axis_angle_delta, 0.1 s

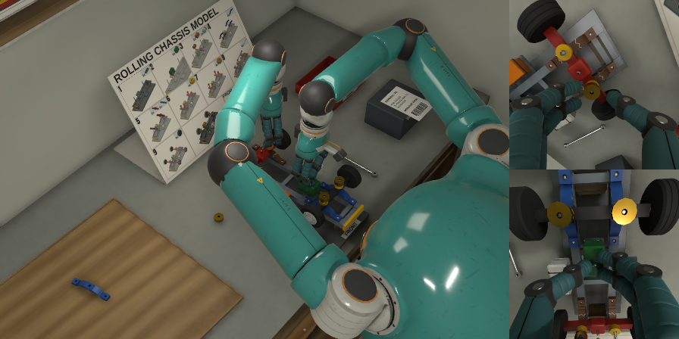R 390 -52 110, 1 1 -100, -8 100 1, 5, tips 0 -11 145, 12 10 147, -12 11 147. L 536 -72 130, 0 0 -100, 83 -56 0, 30, tips 0 24 146, 12 -23 147, -12 -23 147. Base. Camera -257 808 1315, 46 -49 -74, -73 -68 -1

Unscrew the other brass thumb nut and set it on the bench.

right position: 0.0 -0.1 -1.2; rotation: -0.41 0.91 -0.10 0.5; gripper: 1.1; thumb: 0.0 -0.5 0.3; index: 0.0 0.5 0.2; middle: 0.0 -0.1 0.0
left position: 0.0 -0.1 -0.1; rotation: 0.00 0.00 -1.00 28.0; gripper: 3.0; thumb: 0.0 0.0 0.0; index: 0.0 0.0 0.0; middle: 0.0 0.0 0.0
base: 0.0 0.0 0.0
